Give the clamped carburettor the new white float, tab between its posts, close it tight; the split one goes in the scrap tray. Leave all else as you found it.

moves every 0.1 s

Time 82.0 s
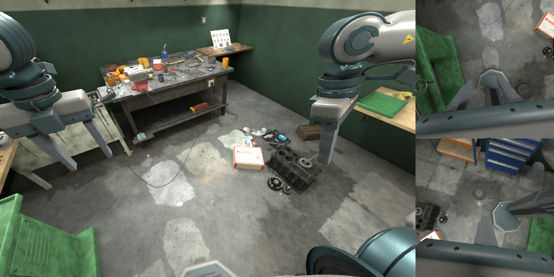C545 R579580309522594475425499434000e645513298 L427581309499600499586501552070e354536275 E488544

B538477430
B536479434
B533481438
B531482442
B528483448
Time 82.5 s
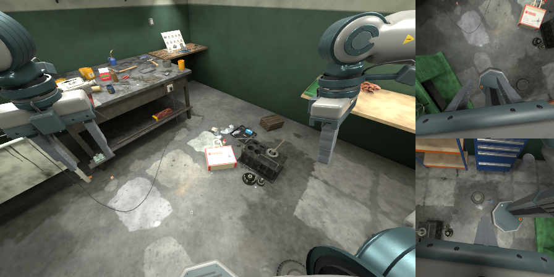C545 R579580309522594475425499434000e643513299 L427581309499600499586501552070e352536270 E488544

B526485454
B522488459
B519490465
B515491472
B512493478
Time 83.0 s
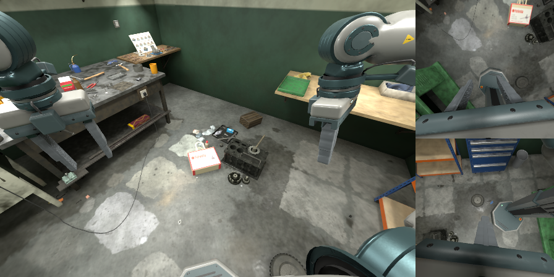C545 R579580309521594475425499434000e644513298 L427581309499600499586501552070e353535273 E488544

B508496485
B505498492
B503500496
B504501494
B508503488
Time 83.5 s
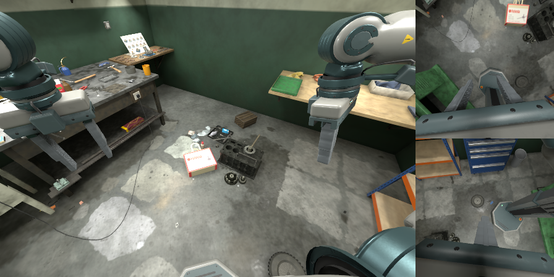C544 R579580309522594475425500434000e645513299 L427581310499600500586501552070e354536275 E488544

B514504480
B520505472
B525506466
B530508459
B534509453
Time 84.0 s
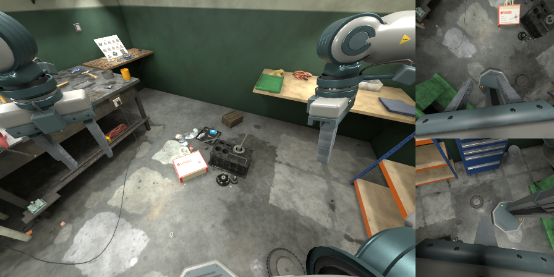C544 R579580310522594475425499434000e644513299 L427581310499600500585501552070e354536276 E488544

B538509447
B541509441
B545510436
B548511432
B551512428
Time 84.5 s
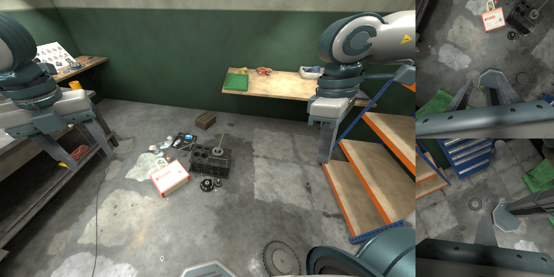C544 R579580310522594475425499434000e645513299 L427581310499600500586501552070e354536276 E488544

B554512424
B556512422
B558512420
B558512418
B559513417
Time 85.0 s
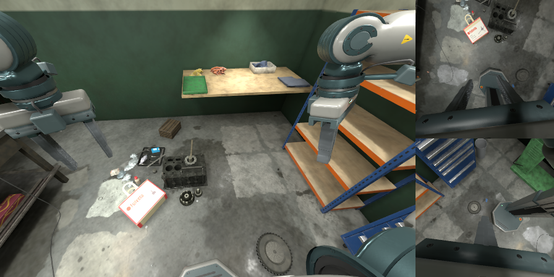C544 R579580310522594475425500434000e645513299 L427581310499600500586501552070e354536275 E488544

B559513417
B559512418
B558512419
B556512421
B554512423
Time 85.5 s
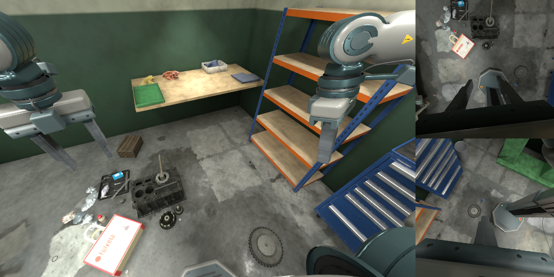C544 R579580309522594475425499434000e644513299 L427581310499600499586501552070e354536268 E488544

B553512426
B550511429
B547510434
B543510439
B540510444
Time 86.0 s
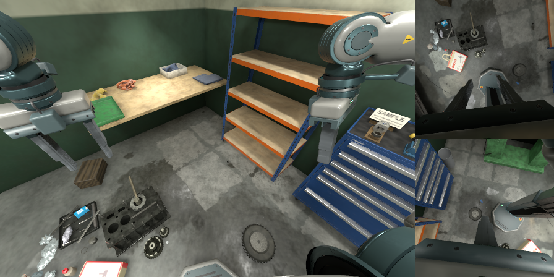C545 R579580309522594475425499434000e644513299 L427581309499600499586501552070e354536269 E488544

B536509450
B531508456
B526506462
B522505469
B517505476
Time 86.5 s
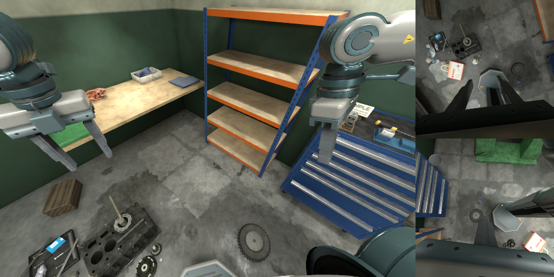C545 R579580309522594475425499434000e645513298 L427581309499600499586501552070e354535272 E488544

B512504483
B507502490
hold
hold
hold
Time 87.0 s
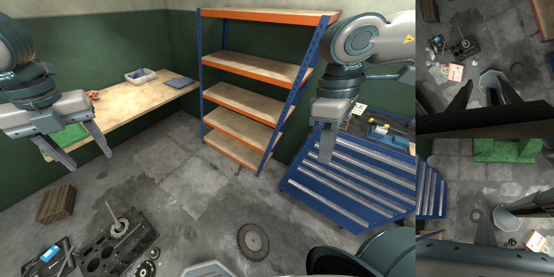C544 R579580309522594475425499434000e645513298 L427581309499600500586501552070e354536275 E488544

B504501498
B513502496
B524503493
B534504490
B542505487
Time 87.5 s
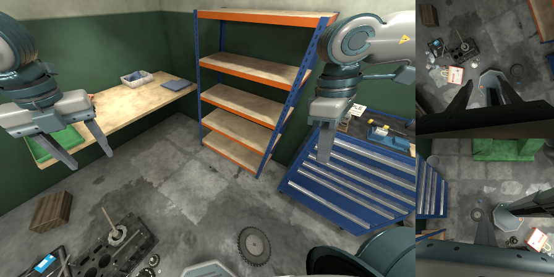C544 R579580310522594475425500434000e644513298 L427581311499600500585501552070e354536274 E488544

B547506485
B550507484
B551507484
B550506484
B546505485
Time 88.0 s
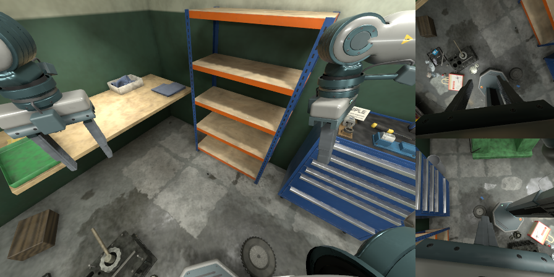C544 R579580309522594475425499434000e645513296 L427581310499600500586501552070e355536272 E488544

B540505487
B531504490
B522503493
B511501497
B505500499
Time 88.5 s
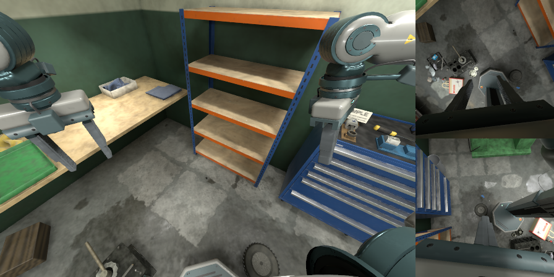C545 R579580308522594475425499434000e645513296 L427581309499600499586501552070e354535273 E488544

B506500500
B513501499
B521500499
B528500499
B535501499
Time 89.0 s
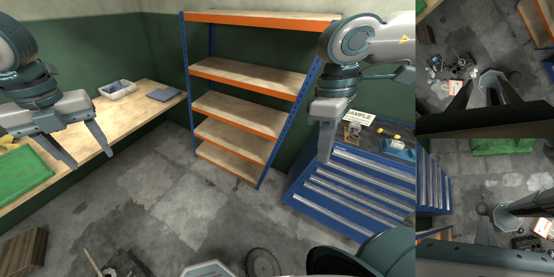C544 R579580310522594475425499434000e645513298 L427581310499600500585501552070e354536274 E488544

B540501498
B544500498
B548500498
B551501498
B554501498
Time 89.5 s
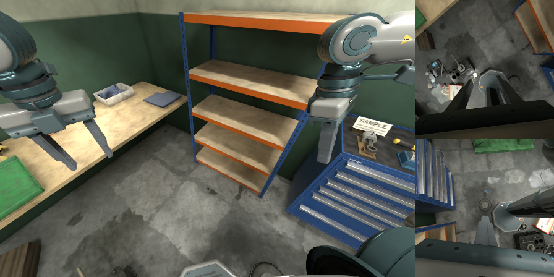C544 R579580310522594475425499434000e645513296 L427581310499600500586501552070e354536273 E488544

B556501498
B557500498
B556500498
B555501497
B553501497
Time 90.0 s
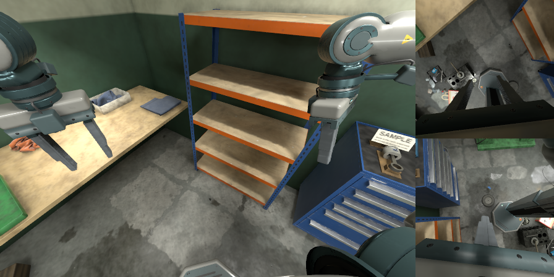C545 R579580309522594475425499434000e645513295 L427581309499600500586501552070e354536272 E488544

B550500498
B547500499
B543501498
B537501498
B531500499
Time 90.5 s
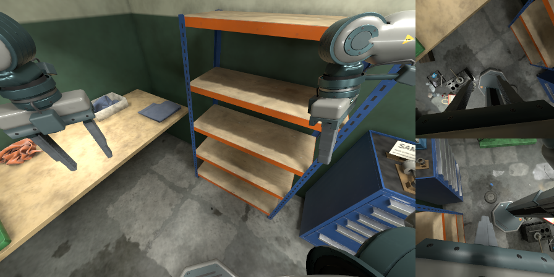C545 R579580309522594475425499434000e645513295 L427581309499600499586501552070e354535272 E488544

B525500499
B518500499
B511500499
hold
hold
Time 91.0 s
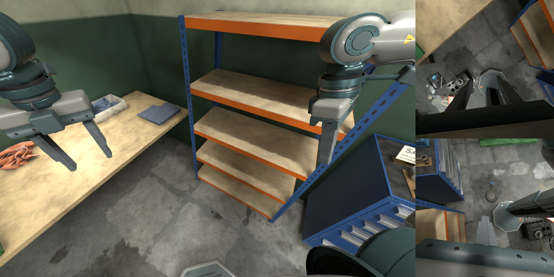C545 R579580309522594475425499434000e645513297 L427581309499600500586501552070e354535274 E488544

hold
R494508505502504498540
R486519515505508496540
R476533527509514493536
R468543535514518490500e452480545
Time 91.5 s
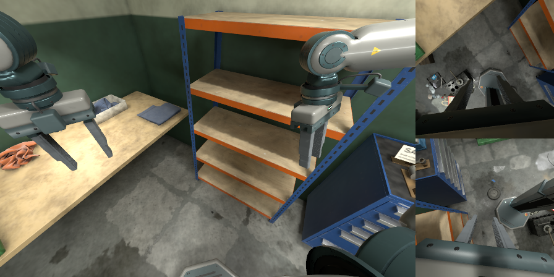C544 R574588315525594478418508443046e639511304 L427581310499600500586501552070e353536275 E488544

R463550539518521488500e438478553
R461554541522523487500e427486559
R460555542525523488500e427510564
R459556543528522489500e427531565
R459556543530521490500e427548563
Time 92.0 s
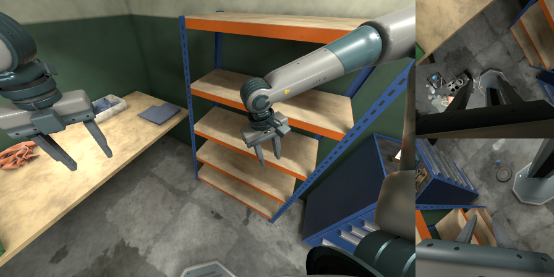C544 R558612334540592499410539481046e610509330 L427581310499600500586501552070e354536275 E488544

R459556544532521490500e419549556
R460555544533520491500e413545546
R460553544534519492500e406542535
R459552544535518493500
R459551544536517495500
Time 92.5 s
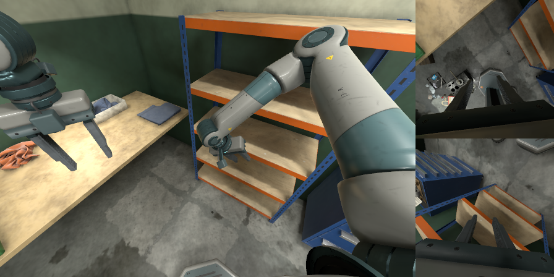C544 R540635353557578527418549530046e572528349 L427581309499600500586501552070e354535275 E488544

R460552544536516497500
R461552544536516498500
R461552544535515500500
R460551543534513501500
R460550541533512503500e446574485
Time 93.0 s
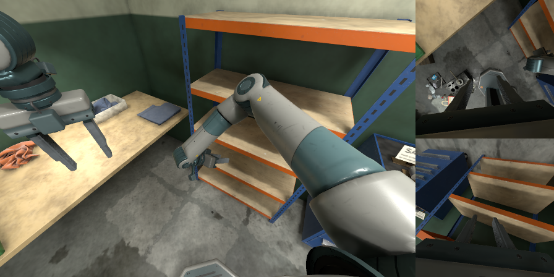C545 R523658372567557547431526568046e539556350 L427581309499600500586501552070e354535275 E488544

R462547538530510505500e456575481
R470538531524508505500e471566481
R479528523518506505500e484552484
R490515513e493533490
hold
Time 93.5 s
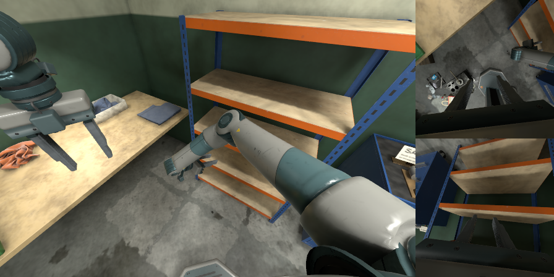C545 R512673383570547554439501579046e526582343 L428581309499600500586501552070e355535275 E488544

R501500502
hold
hold
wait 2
R502499500
R502499501
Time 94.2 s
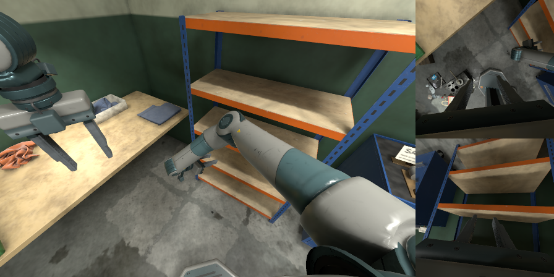C544 R512673384570547554438500579046e527583343 L428581309499600500586501552070e355536275 E488544

hold
hold
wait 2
R502500499 L502500499
R502503499e499506499 L502503499e500506501
R501507499e498510499 L502507499e500510501
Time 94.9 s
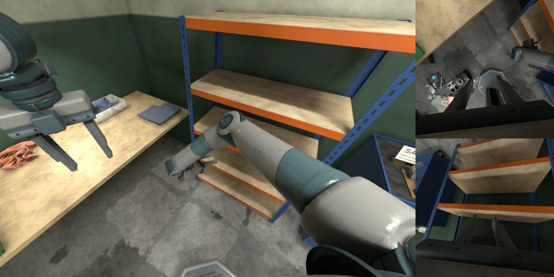C544 R512673384570547554438500579046e527583343 L428581309499600500586501552070e355536275 E488544

R501511499e498514499 L501511499e500514500
R501514499e498517499 L501514499e500518500
R501518499e499521499 L501518499e500521500
R501522499e498525499 L502522499e500524501
R501526499e498528498 L502526499e500527501
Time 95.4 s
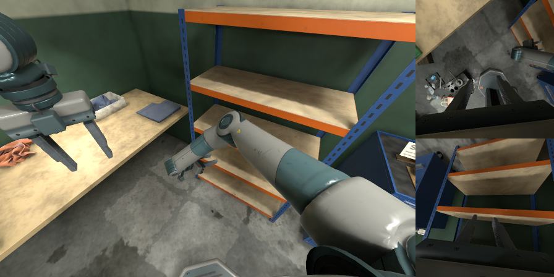C544 R512673384570547554438500579046e527583343 L428582309499600500586501552070e354536275 E488544

R501528500e497530497 L502528499e500529501
R501526500e498528498 L501526499e500527501
R501524499e498526499 L501524499e500526500
R501524499e499526499 L501524499e500526500
R501524499e499527499 L502524499e500526501
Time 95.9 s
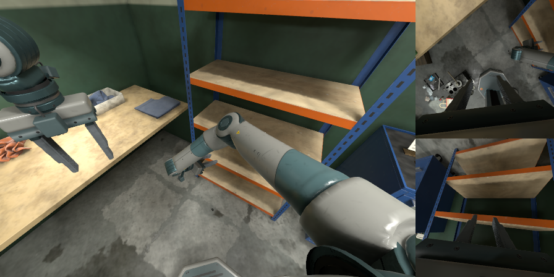C544 R512674384570547554438500579046e526584343 L427583309499600500586501552070e354537275 E488544

R502523499e499526499 L502522499e500525501
R502521499e499524499 L502521499e500524501
R501519499e499522500 L501519499e500522501
R501521499e498524499 L501521499e500524500
R501522499e498525499 L501522499e500525500
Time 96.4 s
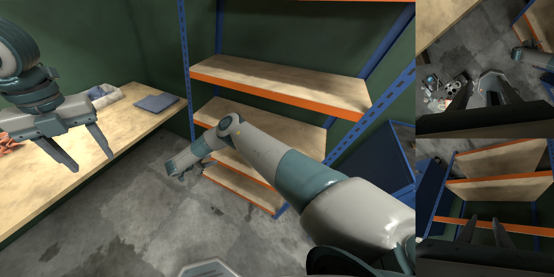C544 R512675384570547554438500579046e526584343 L427583309499600500586501552070e354537275 E488544

R501523499e498525499 L502523499e500525501
R501522500e499525499 L502522499e500525501
R501521500e499524499 L502521499e500524501
R501520499e499523500 L501519499e500523500
R501522499e499525500 L501522499e500525500
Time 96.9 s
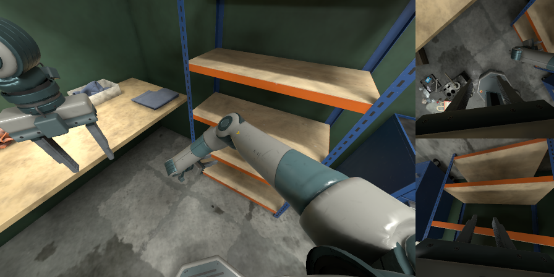C544 R512675384570547554438500579046e526584343 L428583309499600500586501552070e354537275 E488544

R501525499e499528499 L501525499e500527500
R501524499e499527499 L501524499e500527501
R501523499e499526499 L501523499e500525501
R501521499e499524499 L502521499e500524501
R501520499e499523500 L502520499e500523501
